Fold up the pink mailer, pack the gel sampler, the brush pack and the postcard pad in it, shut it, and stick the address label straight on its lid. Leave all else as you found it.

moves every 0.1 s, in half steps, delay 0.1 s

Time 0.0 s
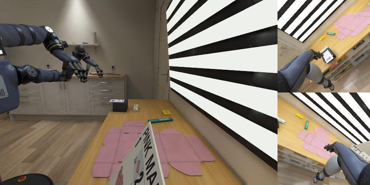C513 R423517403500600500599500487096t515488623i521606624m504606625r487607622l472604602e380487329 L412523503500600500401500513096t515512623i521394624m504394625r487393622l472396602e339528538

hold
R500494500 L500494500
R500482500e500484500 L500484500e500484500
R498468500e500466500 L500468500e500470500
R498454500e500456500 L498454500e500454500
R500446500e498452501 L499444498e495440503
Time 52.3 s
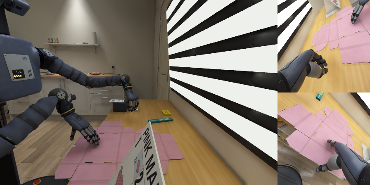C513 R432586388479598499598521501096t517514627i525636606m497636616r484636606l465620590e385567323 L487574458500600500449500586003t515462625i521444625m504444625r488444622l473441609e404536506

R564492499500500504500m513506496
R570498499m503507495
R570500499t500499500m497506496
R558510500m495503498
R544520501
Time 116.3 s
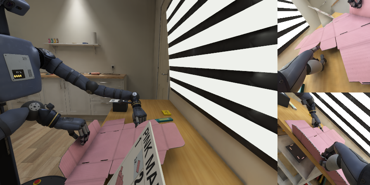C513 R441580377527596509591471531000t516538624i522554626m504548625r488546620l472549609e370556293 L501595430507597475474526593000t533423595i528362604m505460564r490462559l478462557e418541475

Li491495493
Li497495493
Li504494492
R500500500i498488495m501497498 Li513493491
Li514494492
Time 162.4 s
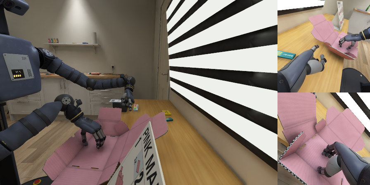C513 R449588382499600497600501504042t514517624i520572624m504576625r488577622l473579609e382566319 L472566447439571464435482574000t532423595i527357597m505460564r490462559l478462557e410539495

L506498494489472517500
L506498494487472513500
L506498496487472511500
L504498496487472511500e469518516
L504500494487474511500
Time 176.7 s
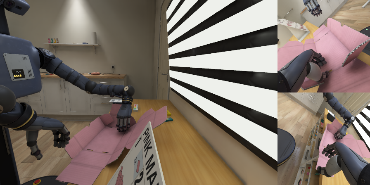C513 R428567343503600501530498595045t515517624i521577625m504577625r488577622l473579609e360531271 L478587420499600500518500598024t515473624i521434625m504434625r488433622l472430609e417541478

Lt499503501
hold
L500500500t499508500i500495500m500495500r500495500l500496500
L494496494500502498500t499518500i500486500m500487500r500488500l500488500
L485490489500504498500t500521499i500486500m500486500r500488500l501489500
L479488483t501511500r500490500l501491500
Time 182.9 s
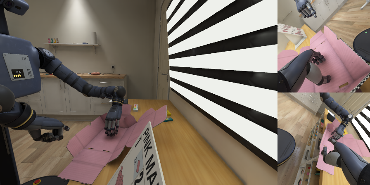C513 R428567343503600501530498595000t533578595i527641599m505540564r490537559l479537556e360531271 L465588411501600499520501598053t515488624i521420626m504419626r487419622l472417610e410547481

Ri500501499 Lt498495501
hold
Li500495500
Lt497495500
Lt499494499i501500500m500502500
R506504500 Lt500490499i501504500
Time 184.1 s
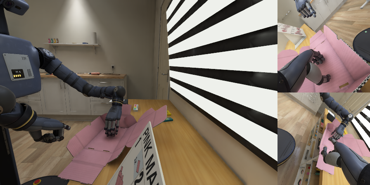C513 R428567343503600501530498595000t533578595i527643597m505540564r490537559l479537556e361531272 L465588411501600500520500598050t515485624i520416625m504423625r487419622l472417610e411547481

R484528495500494504500 Lt500498500i500504500m500497500
R480540495500490504500 Lt500498500
R484544497498488504500 Lt500499500i500502500
R492550499498490504500
R502556500500494502500
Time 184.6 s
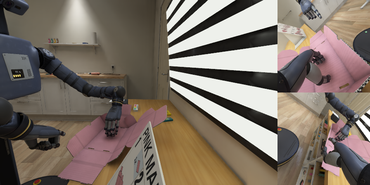C513 R423576342500600500523500597000t533578595i527643597m505540564r490537559l479537556e357533272 L465588411501600500520500598052t515487624i520418625m504421625r487419622l472417610e411547481

R512560501 Lt500499500
R524556500
R542538497
R556520494 Lm500499501
R562500496
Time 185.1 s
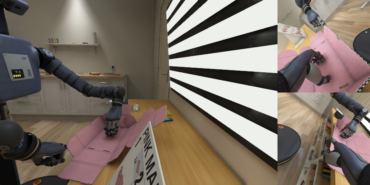C513 R429588341500600501521499598000t533578595i527643597m505540564r490537559l479537556e361541277 L465588411501600499520500598053t515487624i520418625m504420625r487419622l472417610e411547481

R564484501
R561482516i498501499
R556486530
R541490543i497503497
R526492552i496503496
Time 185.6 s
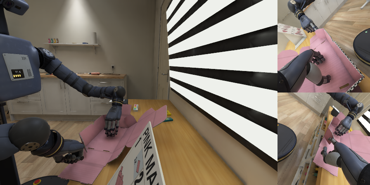C513 R443586344500600501520499598000t533578595i527643598m505540564r490537559l479537556e373545283 L465588411501600499520501598052t515487624i520418625m504421625r487419622l472417610e411547481

R510496553
R499498548500500500500i500505493
R489502541i503505493
R485504535i507504494
R489506521i509504493
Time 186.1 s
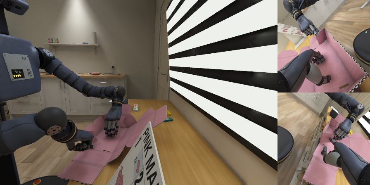C513 R445584357500600501520500598000t533578595i524647593m505540564r490537559l479537556e379549289 L465588411501600499520501598052t515487624i520418625m504421625r487419622l472417610e411547481

Ri509500498
R502502502i505497502
Ri499493509
Ri492490512
Ri487494509
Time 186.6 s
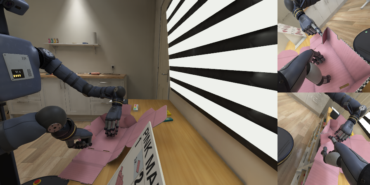C513 R443584359500600501521499598000t533578595i532645594m505540564r490537559l479537556e378550290 L465588411501600499520501598052t515487624i520418625m504421625r487419622l472417610e411547481

Ri486495506
Ri489497503
Ri497502497
Ri508508492
Ri514507492
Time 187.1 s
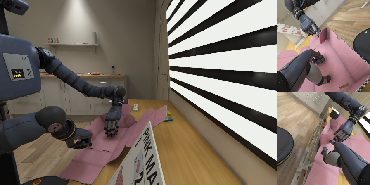C513 R443584359500600501521499598000t533578595i516638602m505540564r490537559l479537556e378550290 L465588411501600499520501598052t515487624i520418625m504421625r487419622l472417610e411547481

R507500491i514506492
R518496471498500500500i514503493
R524496446i512501496
R515500427498504502500i505498501
R508506415498510502500i495497505
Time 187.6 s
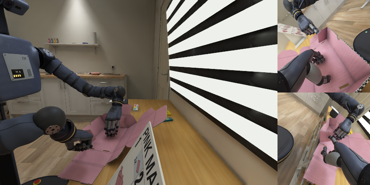C513 R445584353500600500521500598000t533578595i536647591m505540564r490537559l479537556e378547287 L465588411501600499520501598052t515487624i520418625m504421625r487419622l472417610e411547481

R512512415498516500500i490498506
R528520422500522500500i491499504
R557526432500524502500i495499502
R578530444498524502500
R583534462498522500500i499501498
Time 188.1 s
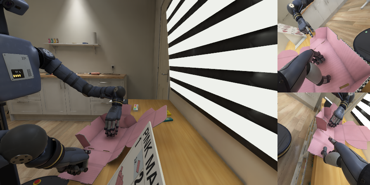C513 R451587331499600500536501593000t533578595i528644597m505540564r490537559l479537556e373542281 L465588411501600499520501598052t515487624i520418625m504421625r487419622l472417610e411547481

R578532476498518500500i500504495 L498530506
R574522491494512502500
R558512500492506503500
R532506504
Ri500501499
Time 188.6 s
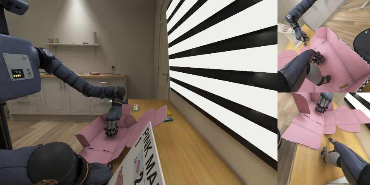C513 R470593325497600497549504587000t533578595i527645596m505540564r490537559l479537556e386545289 L465588411501600499520501598052t515487624i520418625m504421625r487419622l472417610e410547481

hold
hold
R511500515500502500500
R516496529502502498500i500499500
R509492535504500496500
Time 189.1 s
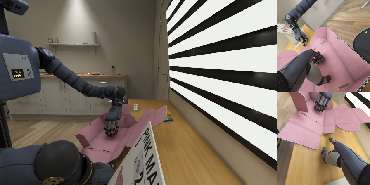C513 R472593327498600496550504587000t533578595i527646595m505540564r490537559l479537556e388546291 L465588411501600499520501598052t515487624i520418625m504421625r487419622l472417610e411547481

R496486534506500496500i500498502
R482480525504496498500
R472474522502490500500
R470476530500484502500i505503496
R477480540500480502500i506504495
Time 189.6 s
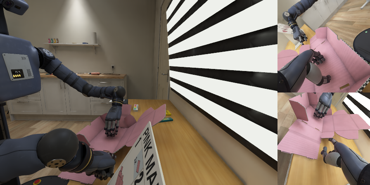C513 R469588333501600499547500588000t533578595i525642598m505540564r490537559l479537556e385546289 L465588411501600499520501598052t515488624i520419625m504421625r487419622l472417610e411547481

R493486547500474500500i506504495
R510490549500472500500
R521496547500476502500i501501499
R527500540500482502500i497498502
R528502532500488500500i493496504
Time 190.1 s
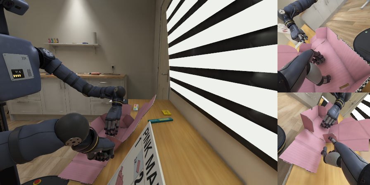C513 R468584346500600500526500597000t533578595i531646594m505540564r490537559l479537556e394546296 L465588411501600499520501598052t515487624i520418625m504421625r487419622l472417610e410547481

R528504524500492500500i491497503
R519504513500496500500i491496503
Ri495498502
Ri501501500
R502504500i508502499
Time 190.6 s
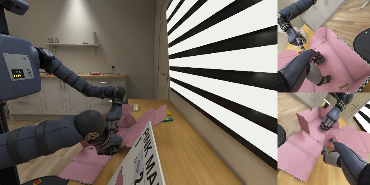C513 R473584350501600500521500598000t533578595i520640599m505540564r490537559l479537556e398546299 L465588411501600499520501598052t515487624i520418625m504421625r487419622l472417610e410547481

Ri514504496
Ri514505493
Ri512505492
Ri503504493
Ri492505493
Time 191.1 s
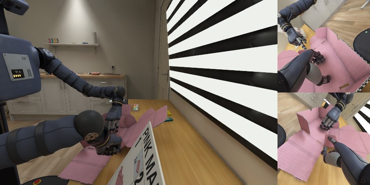C513 R472584350501600500521500598000t533578595i537646593m505540564r490537559l479537556e398546299 L465588411501600499520501598052t515487624i520418625m504421625r487419622l472417610e410547481

Ri487505493
Ri487505492
Ri487504492
Ri489504493
Ri495503494
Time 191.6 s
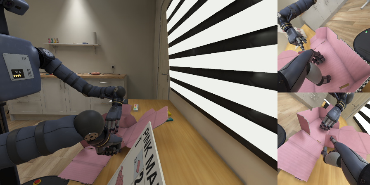C513 R472584350501600500521500598001t533578595i523650588m505540564r490537559l479537556e398546299 L465588411501600499520501598052t515487624i520418625m504421625r487419622l472417610e410547481

Ri506501499
Ri513493510
R502502496i512489516
R490500477500500502500i512487515
R481496455i508486513
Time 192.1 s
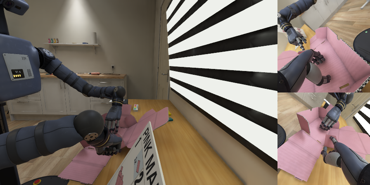C513 R472584349501600500521500598000t533578595i530644596m505540564r490537559l479537556e397546297 L465588411501600499520501598052t515487624i520418625m504421625r487419622l472417610e411547481

R482484441500500502500i503488511
R490468441500498504500i495501500
R499454460503498510500i492508493
R509448485505496518500i493510491
R519450513508496524500
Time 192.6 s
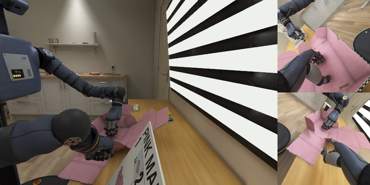C513 R468577337498600501520499598000t533578595i531638603m505540564r490537559l479537556e394542291 L465588411501600499520501598052t515487624i520418625m504421625r487419622l472417610e410547481

R527454536510494527500
R532458558510494527500
R537462573508494525500
R538470585508496522500
R534478584507496518500
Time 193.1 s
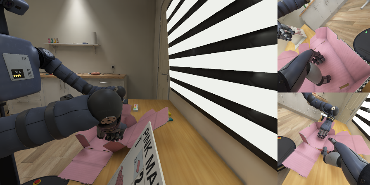C513 R474563350473596510515494599000t533578595i527643597m505540564r490537559l479537556e414534307 L465588411501600499520501598052t515487624i520418625m504421625r487419622l472417610e410547481

R522488551
R509498517
hold
hold
R506502500t500499500
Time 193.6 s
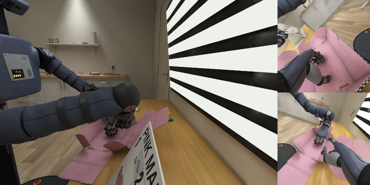C513 R477561359467594512514493599000t533578595i527643597m505540564r490537559l479537556e418533312 L465588411501600499520501598052t515487624i520418625m504421625r487419622l472417610e411547481

Rt500491509i498495506m500499505r500499501
Rt497469525i496483516m500502528r500496514l501498506
Rt490442531i495475521m499529554r498510546l500501530
Rt486427520i496468520m499553553r495544561l496527550
Rt485438505m499562532r496570546l492564540
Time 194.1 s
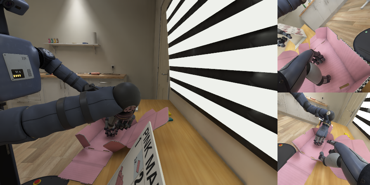C513 R477561359468594512514493599019t531551619i524629612m505542593r491533576l480534566e418533312 L465588411501600499520501598052t515487624i520418625m504421625r487419622l472417610e410547481

Rt490462496m500542509r497560518l493562518
Rm500521500r501532500l498540497
Rt498494498i500503499r501512498l500515494
Rl501507496
Rr501502499
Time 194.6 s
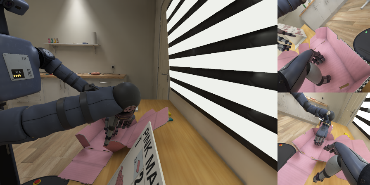C513 R477561359468594512514492599096t516488623i521603625m504606625r487606622l472601604e418533312 L465588411501600499520501598052t515487624i520418625m504421625r487419622l472417610e411547481

hold
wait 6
R504502502500500502500
hold
hold
R502504500
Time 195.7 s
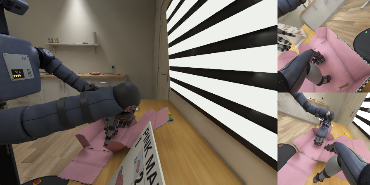C513 R477560359467594512514493599096t515488623i521604625m504606625r488607621l473602603e419532312 L465588411501600499520501598052t515487624i520418625m504421625r487419622l472417610e411547481

Rl499502499
hold
hold
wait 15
R509510511500500506500t500508502i500497501m500496500r500496500l500498501
R512518521501500510500t500510502i500488501m500488500r500487500l501491504
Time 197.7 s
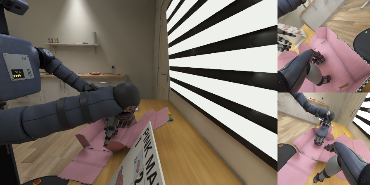C513 R477561359467594512514493599096t515488623i521604625m504606625r488607621l472604602e418533312 L465588411501600499520501598052t515487624i520418625m504421625r487419622l472417610e411547481

R512524527501500514500t500509501m500488500r500487500
R510530527501500516500t500505500i500491499m500489500r500495500l500495503
R506534526501500514500t500503500i500499499r500496500l500496502
R502536524501500512500t500504500i500499500
R495538518t500505500i500498500
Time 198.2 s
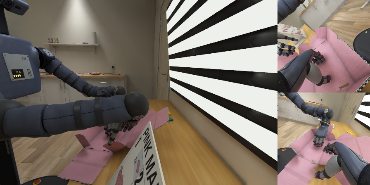C513 R478566366456589513515493599077t515499624i521591625m504592625r488595621l472596607e423531321 L465588411501600499520501598052t515487624i520418625m504421625r487419622l472417610e410547481

R489538515t500516501i500491501m500496500
R485538509t500503500i500499500m500499500
R486532505t500498500i500502500
R492520503m500502500
hold
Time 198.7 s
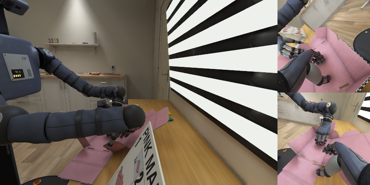C513 R475575369454588513515493599067t515507625i521588626m504589625r488592621l472593608e420536322 L465588411501600499520501598052t515487624i520418625m504421625r487419622l472417610e410547481

hold
hold
R504504504t500502500i500497500m500496500r500495500l500493502
R506504506t500503500i500496500m500495500l500491502
R507504508r500495500l500492501
R507502510t500503500i500496500m500495500r500495500l500495500
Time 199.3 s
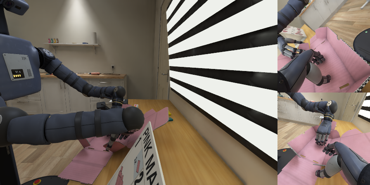C513 R474576370454588513515493599067t515505625i521587626m504587625r488588621l472586610e420537323 L465588411501600499520501598052t515487624i520418625m504421625r487419622l472417610e410547481

R507504510i500496500m500495500r500495500l500496500
R507504508t500503500i500496500m500495500r500495500l500496500
R505504508t500503500i500496500m499495500r500495500l500496500
R505504508t500503500i500495500m499495500r500495500l500496500
Rt500503500i500495500m500495500r500495500l500496500
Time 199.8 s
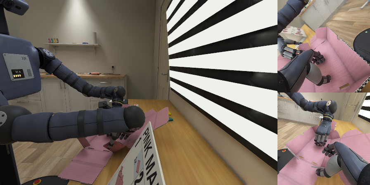C513 R475577372454588513515493599057t515509625i521582626m504580625r488580621l472579609e421536324 L465588411501600499520501598052t515487624i520418625m504421625r487419622l472417610e411547481

Rt500504500i500495500m500495500r500495500l500496500
R504502502i500495500m500495500r500495500l500496500
Rt499504500i500494500m500495500r500495500l500496500
Rt499505500i500494500m500495500r500495500l500496500
Rt500505500i500494500m500495500r500495500l500495500
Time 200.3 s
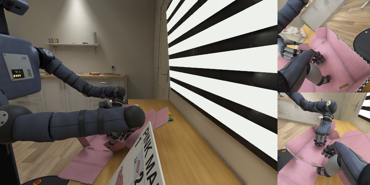C513 R475577373454588513515493599042t515514625i521572626m504571625r488572621l472572609e421536325 L465588411501600499520501598052t515487624i520418625m504421625r487419622l472417610e411547481

Rt500506500i500494500m500495500r500496500l500495500
Rt500506500i500494500m500495500r500496500l500495500
Rt500507500i500494500m500495500r499496500l500494500
Rt500507500i500494500m500495500r499496500l500494500
Rt500507500i500494500m500495500r500495500l500494500
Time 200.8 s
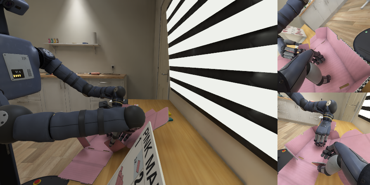C513 R475577373454588513515493599028t515521625i521564626m504564625r487566621l472565609e421536325 L465588411501600499520501598052t515487624i520418625m504421625r487419622l472417610e411547481

Rt500502500i500494500m500495500r500495500l500494500
Ri500494500m500495500r500495500l501494500
Ri500493500m500495500r500495500l501494500
Ri500493500m500495500r500495500l500495500
Rt500500499i500494499m500495500r500495500
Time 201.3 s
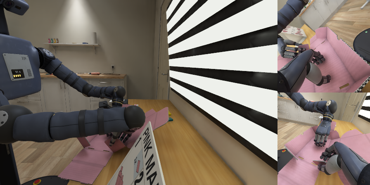C513 R475577373454588513515493599016t515524625i521555626m504557625r487558621l473555610e421536325 L465588411501600499520501598052t515487624i520418625m504421625r487419622l472417610e410547481

Rm500495500r500495500
Rt500511498i500496498m500499499r500495500
Rt501522495i499492497m500497498
Rt503534488i498485493m501495496r500494500l501496500
Rt505538481i498481490m501491495
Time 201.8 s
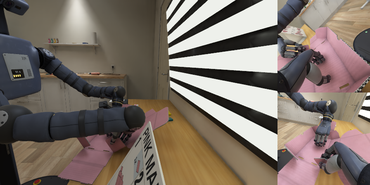C513 R475577373454588513515493599000t516535623i521549625m504550623r487551622l472552610e421536325 L465588411501600499520501598052t515487624i520418625m504421625r487419622l472417610e411547481

Ri497478488
Rt504535482i496476487m500493497
Ri496474486
Rt503535482i496473485m500492497
hold
